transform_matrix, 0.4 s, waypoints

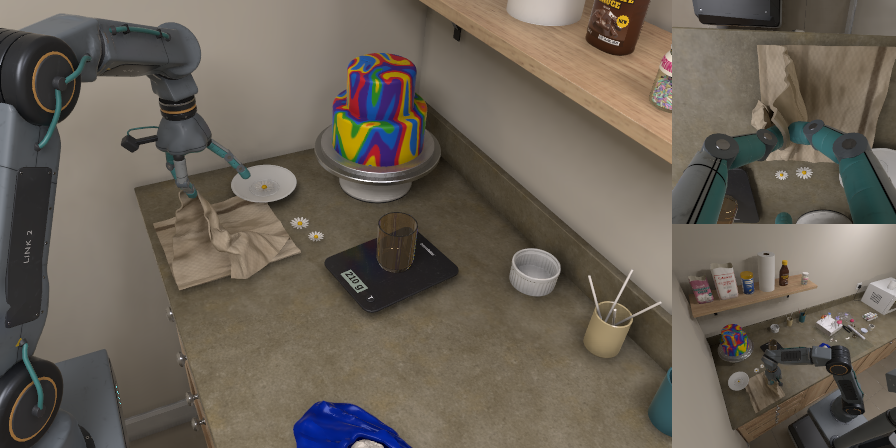R 391 346 180, 0 -8 -100, 47 88 -8, 62, tips 0 -5 145, 10 6 147, -87 50 137. Camera 253 -604 844, 32 71 -62, 92 -40 1
matrix: -0.885 0.466 -0.003 0.391 0.464 0.882 -0.084 0.346 -0.036 -0.075 -0.997 0.180; gripper: 0.062; thumb: 0.000 -0.005 0.145; index: 0.010 0.006 0.147; middle: -0.087 0.050 0.137

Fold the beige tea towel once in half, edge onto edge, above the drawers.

matrix: -0.884 0.467 0.002 0.368 0.453 0.859 -0.241 0.423 -0.114 -0.212 -0.971 0.117; gripper: 0.047; thumb: 0.000 -0.003 0.143; index: 0.003 0.001 0.143
